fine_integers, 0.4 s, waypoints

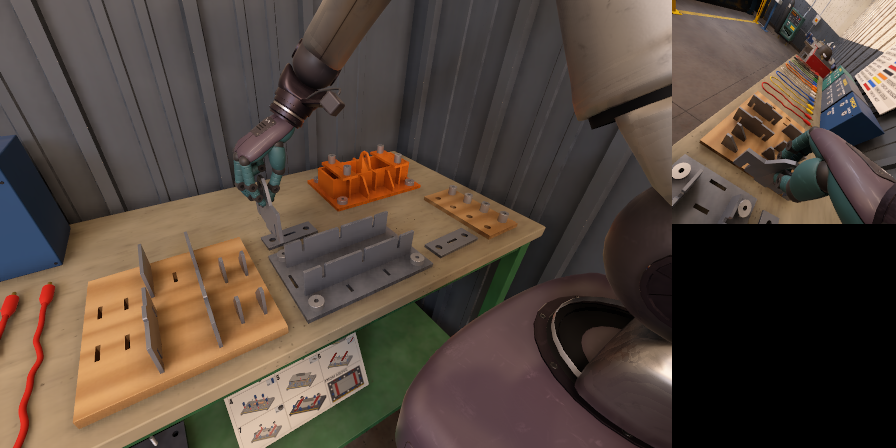R 539 142 165, 2 2 -100, -1 100 2, 1, tips 15 38 124, 24 55 125, 6 55 126, -10 42 56, -22 41 51. Base. Camera 60 273 434, 71 -42 -56, -50 -87 1
53943,14151,16514,-210,31260,282,118,1510,3846,12426,2397,5471,12529,567,5457,12581,-991,4234,5618,-2168,4149,5123,0,0,0

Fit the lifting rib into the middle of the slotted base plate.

48607,-1197,12998,-149,31132,501,0,1621,5349,11896,2200,4734,12247,534,4686,12208,-1005,4222,5627,-2096,4060,5188,-1,-7,1
